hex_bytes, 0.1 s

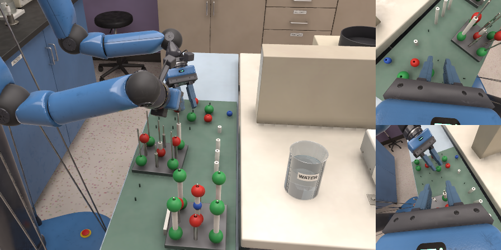R -50 534 880, 23 63 74, 95 0 -30, 37. L -10 629 1025, 23 73 -65, -94 0 -34, 29. Base. Camera 714, -1 57 82, 100 2 0

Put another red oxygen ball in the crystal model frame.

86C7B19158057E87FF9B580A6E182489C87976BB14800800800
